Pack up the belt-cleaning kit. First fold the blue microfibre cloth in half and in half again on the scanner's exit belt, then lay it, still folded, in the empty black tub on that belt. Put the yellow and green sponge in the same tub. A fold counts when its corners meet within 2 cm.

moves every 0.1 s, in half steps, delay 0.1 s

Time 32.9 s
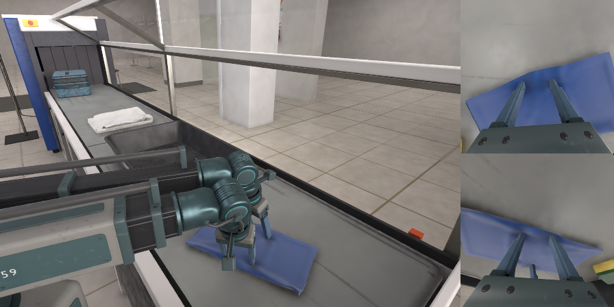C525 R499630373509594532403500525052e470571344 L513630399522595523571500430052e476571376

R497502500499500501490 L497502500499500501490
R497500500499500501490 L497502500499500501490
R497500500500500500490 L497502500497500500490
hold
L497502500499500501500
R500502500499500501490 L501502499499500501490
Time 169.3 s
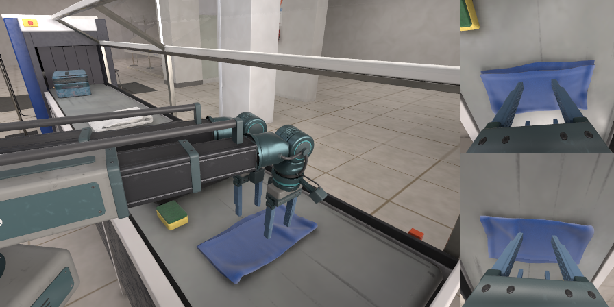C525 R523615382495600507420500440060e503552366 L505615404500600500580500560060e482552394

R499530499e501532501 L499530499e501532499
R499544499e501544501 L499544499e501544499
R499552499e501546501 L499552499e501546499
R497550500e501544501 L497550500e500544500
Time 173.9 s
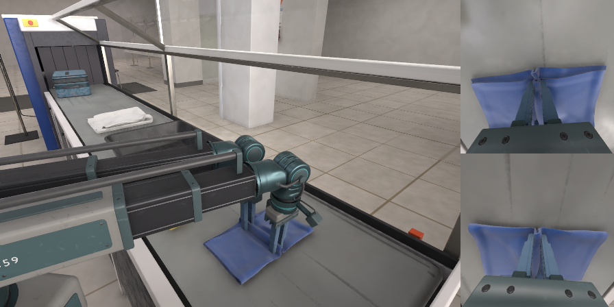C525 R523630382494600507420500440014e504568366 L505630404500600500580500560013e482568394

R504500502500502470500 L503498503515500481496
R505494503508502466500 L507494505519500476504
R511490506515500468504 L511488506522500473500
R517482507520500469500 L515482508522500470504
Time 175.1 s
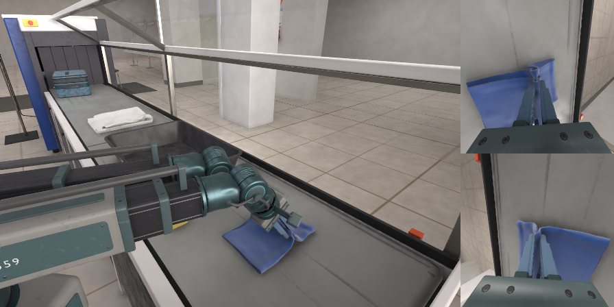C525 R532618386549579537436561453010e478568352 L515618408548579537564439547010e460568376

R533440511523502472500 L532440512522500470500
R535436512522500470500 L535436512523500472500
R535432512522500470500 L536434514523500472500
R536430514523502472500 L537430515523500472500
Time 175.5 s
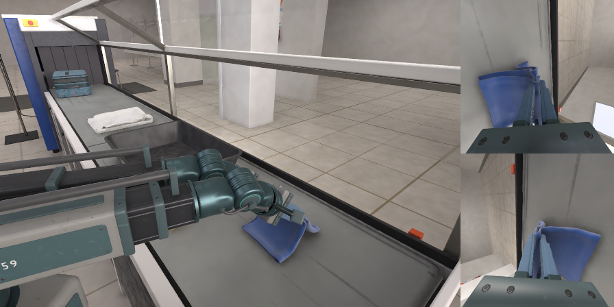C525 R540605388565559549452581466010e476568348 L523605411565558549548419534010e459568372

R536430514522502473500 L536430514523502472500
R531442510518500478500 L531440510517502477500
R519456507512500484500 L521456508512500484500
R508472503508500491500 L511474504508500491500
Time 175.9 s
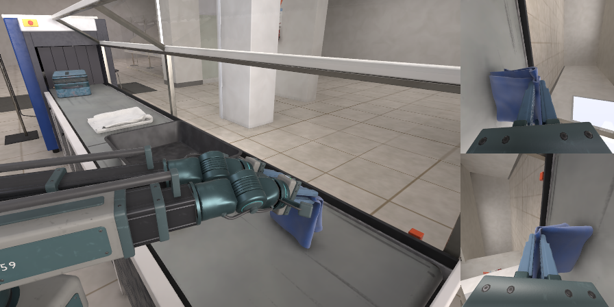C525 R547593391573540555467592478010e478568347 L530593413574539555533408522010e460568371

R501486501
hold
hold
hold
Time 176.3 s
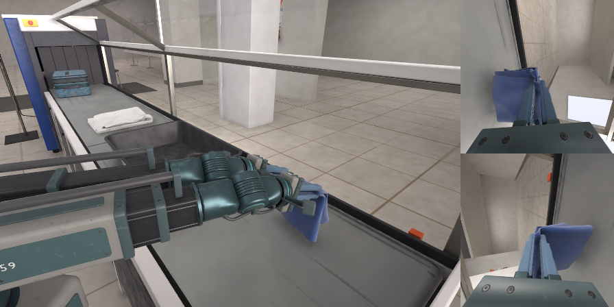C525 R548591391574536556469593480010e478568347 L531591414575536556531407520010e461568371

L497496500
hold
R499496501 L496496501
hold
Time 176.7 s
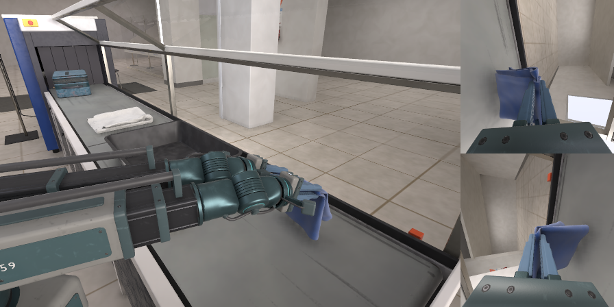C525 R548591391574536556469593480010e478568347 L531591414575536556531407520010e460568371

hold
hold
hold
hold
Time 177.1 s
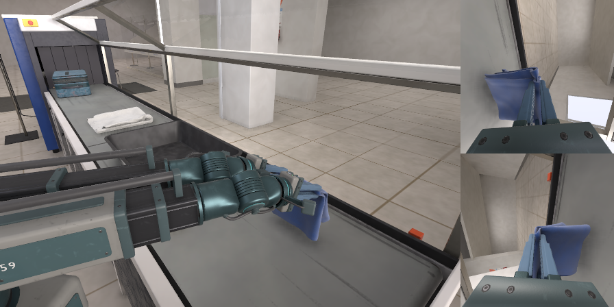C525 R548591392574537556469593480010e478568347 L531591414575536556531407520010e460568371

hold
R478518484494500508500 L478518484494500508500
R458540470488500516500 L459542469486500518500
R448548463483500520500 L448550463484500522500
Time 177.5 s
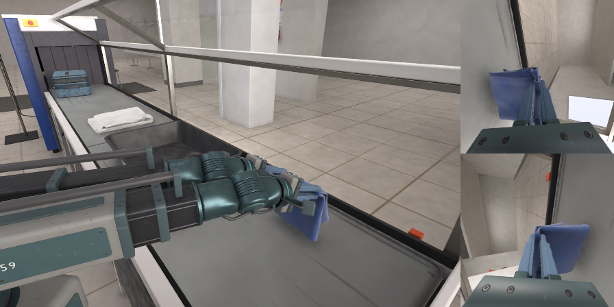C525 R547593391573540556467592478010e477568346 L530593413574539555533408521010e459568371

R450552461481500524500 L448552463483500523500
R451554463480500526500 L451554463480500526500
R451554463480500526500 L451556463480500526500
R450554461480502526500 L450554461481500527500
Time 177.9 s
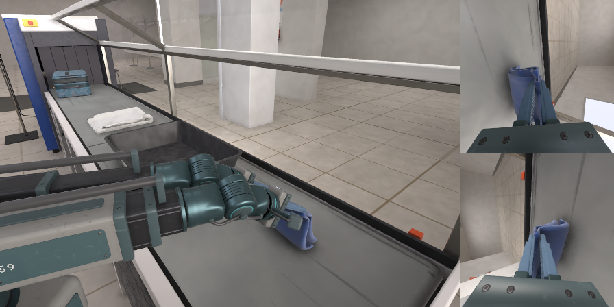C525 R535605382564560548451580466010e471568342 L518605404564560548549420534010e453568366

R449552460480502529500 L449552460480500529500
R447552461478500530500 L447552461480500529500
R447550461478500530500 L447548464477500528500
R446544460477500528500 L447544461477500528500
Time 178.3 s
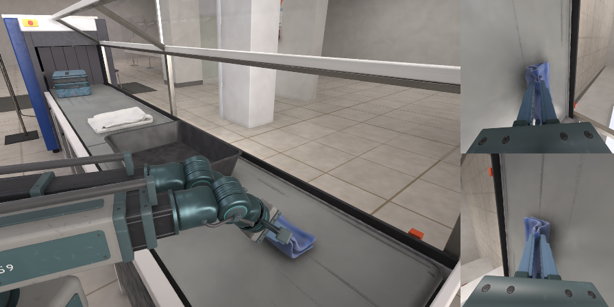C525 R524617374550578538436563455010e469568341 L507617396550578538564437544010e451568365

R444538458477500528500 L446540460478500530500
R443534457478500530500 L442534458478500530500
R444528458480500529500 L443528460480500529500
R455518467483500523500 L455520467483500523500
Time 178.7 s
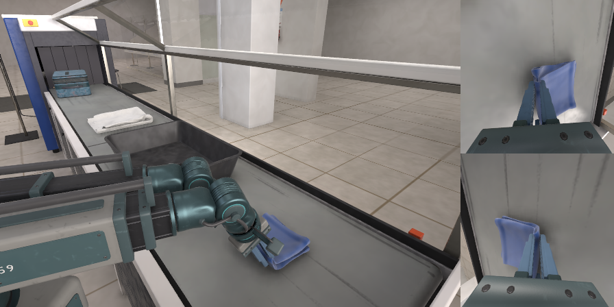C525 R514625366534590526426543448010e468568341 L497625388535590526574457552010e451568365

R471510480488500516500 L471512480488500516500
R486504491492500509500 L486504491492500509500
R495500497 L495500497
hold
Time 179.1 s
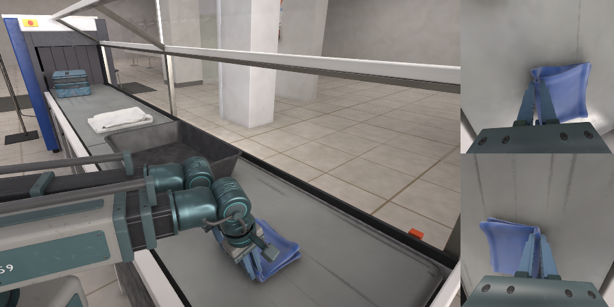C525 R507628361523596518422529445010e469568341 L490628383523596517578471555010e452568365

hold
R496498498500500500526 L496498498500498500526
R495498497 L493498495
R491498492 L489498494
R489498491 L488498492
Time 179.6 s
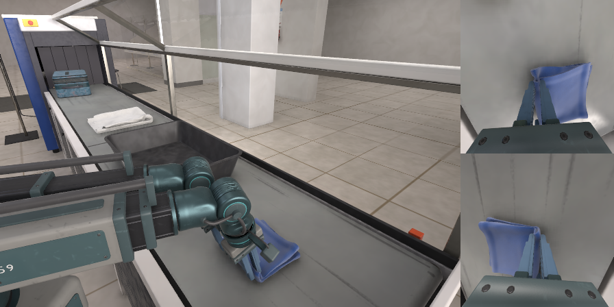C525 R507628361523596517422529445010e469568341 L490628383523596517578471556010e451568365

R488496492 L488496492
R490496495 L492496494
R495496497 L495496497
hold
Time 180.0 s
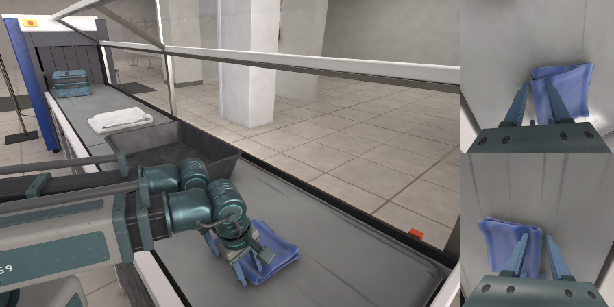C525 R505628359523596517422528445036e467568340 L488628381523596517578471556036e449568363

hold
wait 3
R497486500e501490501 L499486499e503490500
R497470500e501474501 L499470499e503474500
R499456499e501460501 L499456499e501460501
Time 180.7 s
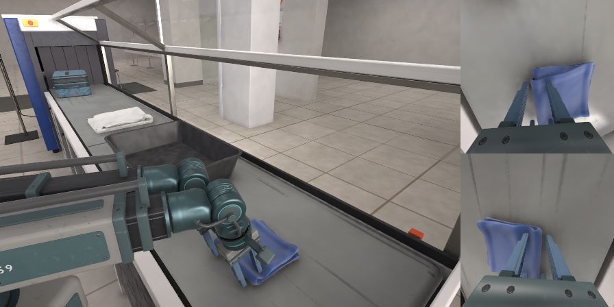C525 R505627359523596517422528445036e466567339 L488627381523596517578472556036e449567363

R500454500e503458500 L497454500e501458501
R500464500e501466501 L499464501e501466501
R497480500e501484501 L499480501e501484501
hold
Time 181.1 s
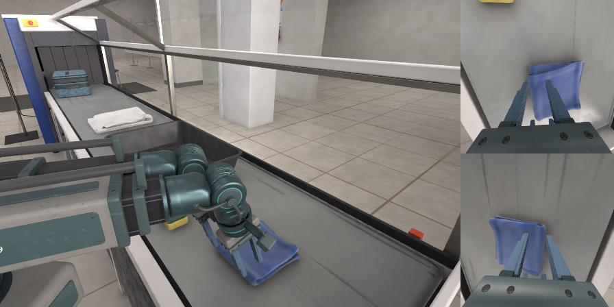C525 R505619359523596517422528445036e467559340 L488619381523596517578472556036e449559363

L499498499
hold
hold
R500504500496498514503 L494504508492500509494
R501510501495496528500 L488510516483498520500
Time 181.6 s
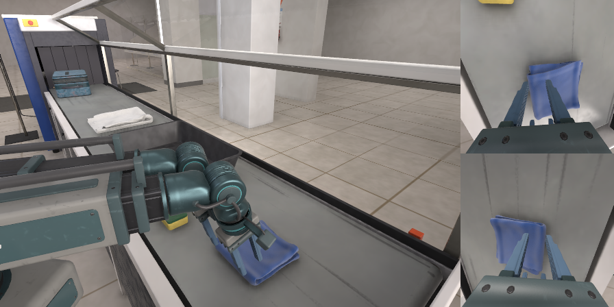C525 R505619359523596517422528445036e466558339 L488619381523596517578472556036e449558363

R505508503495494534500 L487510522481498524500
R501502501494494532500 L486506518481498524500
R500498500494496527500 L486500515485498519500
R499496501496498520500 L491498511489498512500
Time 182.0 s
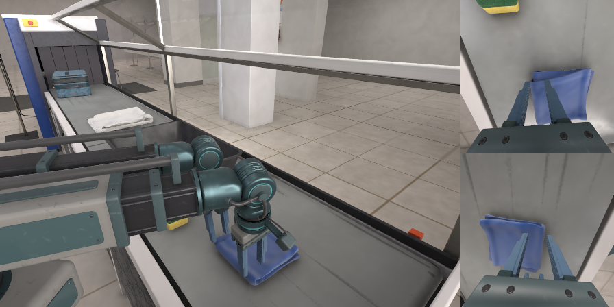C525 R505621359500599514420508441039e481558342 L485621385507600505580492559030e457558373

L494498505495500507500
hold
R499496499
hold
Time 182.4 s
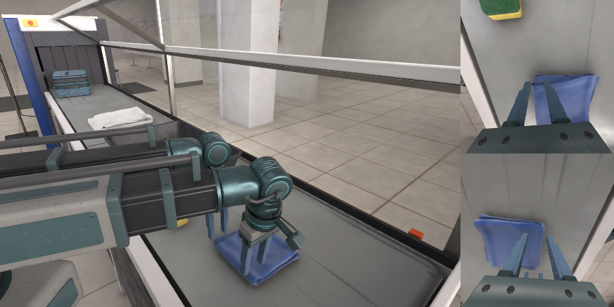C525 R505621360491599512420500440039e486558344 L484621387500600500580500560030e460558378

R499496499
R495496497 L497496500
R492496494 L496496501
R493496495
hold
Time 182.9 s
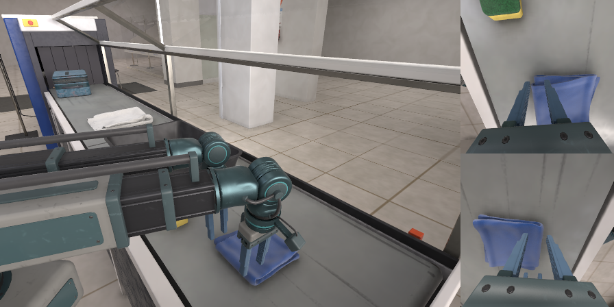C525 R505621359492599512420500440039e486558343 L484621387500600500580499560030e460558378

L499496501
hold
hold
hold
L499496499
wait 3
R497500500 L499502499
R497514500e503518500 L499514499e503518500
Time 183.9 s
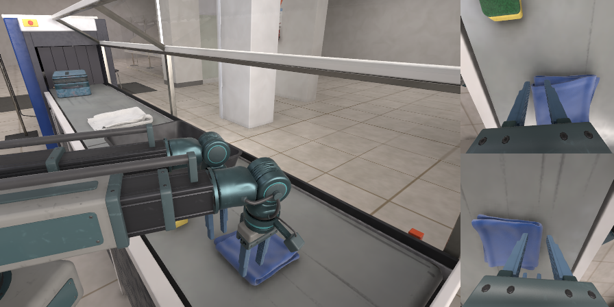C525 R505621359492599512420500440039e485558343 L484621387500600500580499560030e460558378

R499530499e503534500 L499530499e503534500
R500538500e503542500 L499538501e503542500
R500534500e503536500 L499534501e503536500
R497518500e503522500 L497518500e503522500
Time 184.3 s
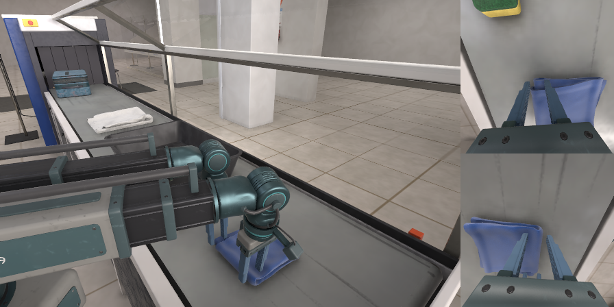C525 R505627359492599512420500440039e485564343 L484627387500600500580499560030e460564378

hold
hold
R499498499499500501494 L500500500499500501494
hold
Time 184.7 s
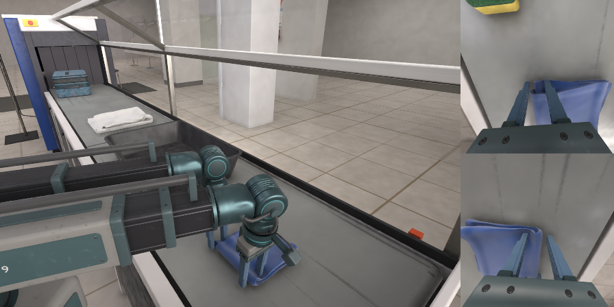C525 R505629359493599513420502440039e485567343 L484630387501600500580499560030e460567378

hold
hold
R497498500 L497498500501500501494
R496498498497500505494
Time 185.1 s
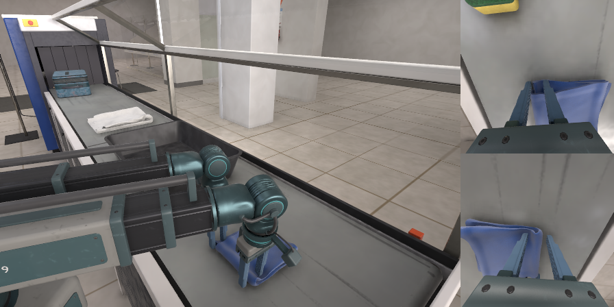C525 R505629359493599513420503440035e485567343 L484630387501600500580499560024e460567378

L497498497500500500494
R493498495497500503494
R493498495497500503500 L497498500499500501495
R490498495496500504494
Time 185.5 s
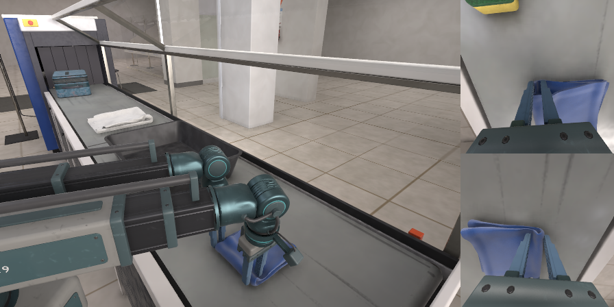C525 R505629359493599514420503440027e486567343 L484630387501600501580499560014e460567378

L497498500500500500497
R490498495496500504494
L500498500500500500497
R492498494497500505494
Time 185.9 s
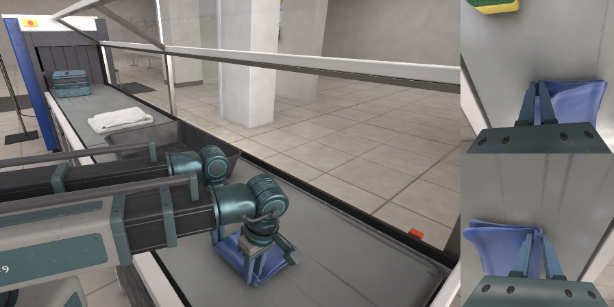C525 R505629359493599513420503440020e486567343 L484630387501600500580499560007e460567378

hold
R492498494497500503494
R490498495497500503500
L497498500500500500504
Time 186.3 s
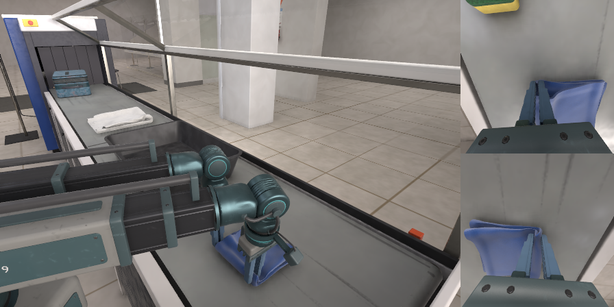C525 R505629359493599513420503440015e486567343 L484630387501600500580499560005e460567378

hold
R493498495496500504495 L499498501
hold
R495498497497500503504 L501498501
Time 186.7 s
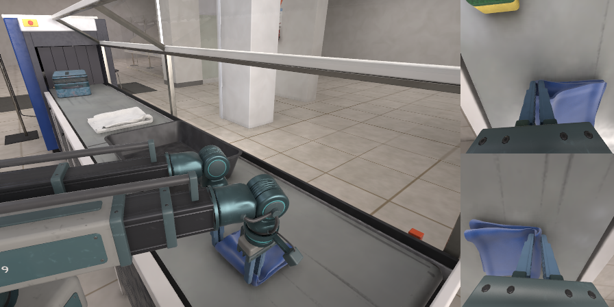C525 R505629359493599513420502440014e486567343 L484630387501600500580499560005e460567378

R496498498 L503498503
R497498500497500503504 L504498504
hold
R500500500 L505500506
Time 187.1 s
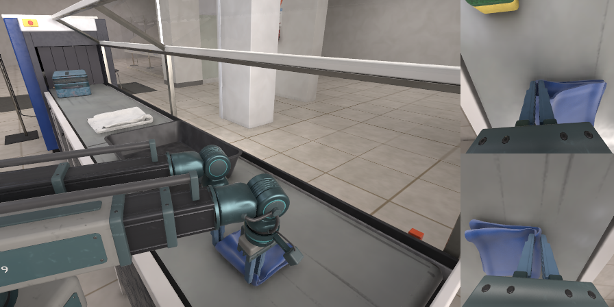C525 R505629359493599513420502440012e486567343 L484630387501600500580500560005e461567378

R501500501
R503500503 L504500507
L505500509
R504500504 L505500509
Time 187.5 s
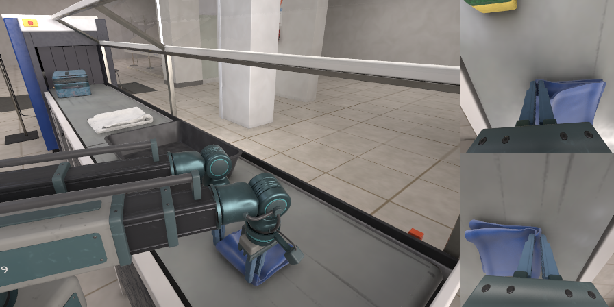C525 R506629360492599512420501440012e487567344 L485630387501600500580500560005e461567379

R505500506500500500504 L505500509
R507500505
R508500506500500500500
R509500508 L504500504
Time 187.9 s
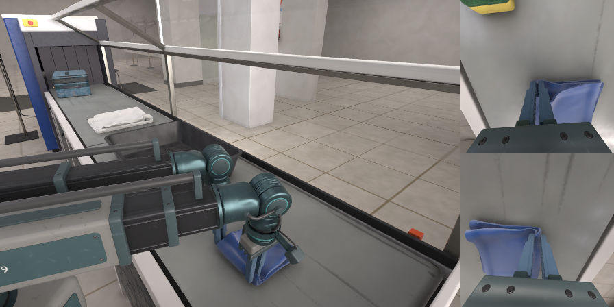C525 R506629360491599512420500440012e487567344 L486630388501600500580500560005e462567379

R509500508
hold
hold
hold
R509502508497500484500 L504500504506500495500
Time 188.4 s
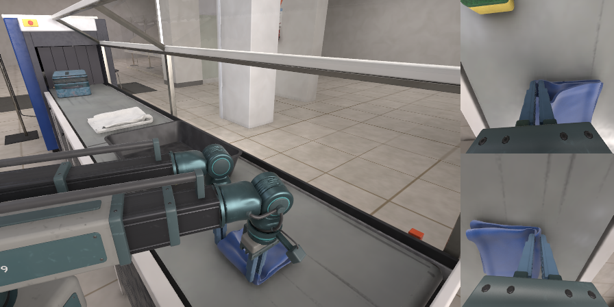C525 R506629360491599512420499440011e488567345 L486630388500600500580500560005e462567379

R511504509495502470500 L505498506512500487500
R515498511499502463500 L508496509516500478500
R520494514506502465500 L513492512519500476500
R526486517513502467500 L520486514522500473500
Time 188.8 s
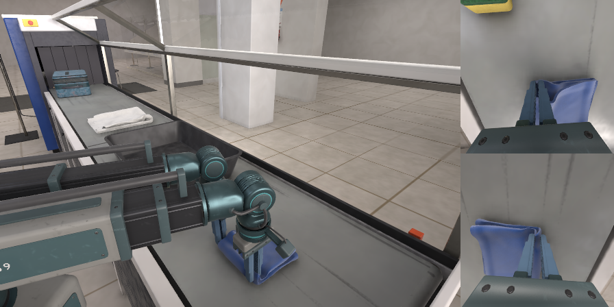C525 R507629360506599509420511440011e479567346 L486629389509599507580489560004e458567376

R529478520520500469500 L523478517522500470500
R530470522523500469504 L524470519522500470504
R533464522523500469500 L529464520522500470500
R535460525523500469500 L535460525523500469500
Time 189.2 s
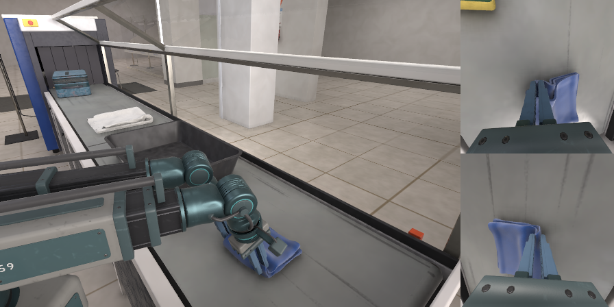C525 R513626365528594521425535444010e471567342 L492626392529593521575464556004e450567371

R539456527523500469500 L541456528523500469500
R543452531523500469504 L545452533522500470500
R549448534523500469500 L549448534522500470500
R553442539523500469500 L552444537525500470500
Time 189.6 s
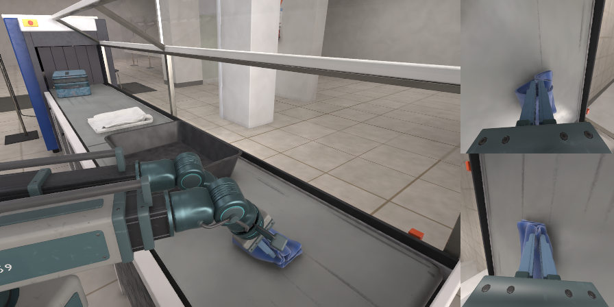C525 R521618370547581536436559452009e467567340 L500618398548580535564441548004e447567368

R556438539523500469500 L556438539525500470500
R560434541522500470500 L558434542522500470500
R562432544522500470500 L561432545522500470500
R565428547525500470500 L565428547522500470500
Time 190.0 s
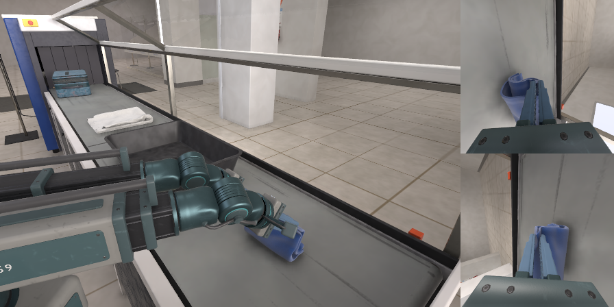C525 R534606379563562547451579463009e470567341 L513606407563562547550421537004e449567369

R565426547523500472500 L565428544522500470500
R552438537519500476500 L553438536519500476500
R535454525512500484500 L535454525512500484500
R516472512508500491500 L516472512508500491500
